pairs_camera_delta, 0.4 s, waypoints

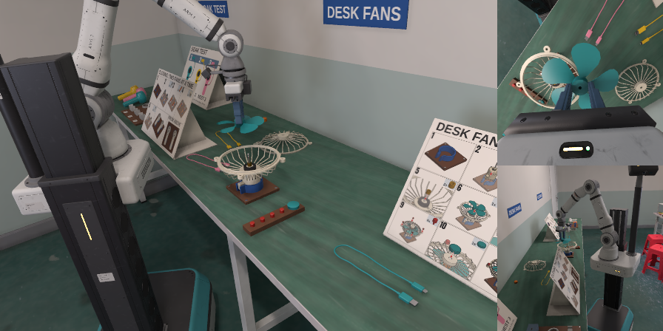R -28 -150 1138, 10 88 47, 14 -48 87, 30. Base. Camera 603, -11 -88 -46

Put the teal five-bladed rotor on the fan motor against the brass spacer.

position x=+22 y=+61 z=-63 rotation rx=-0.9 ry=-5.4 rz=-3.0 grip=-11 | base forward=+0 left=+0 turn_left=+0.0
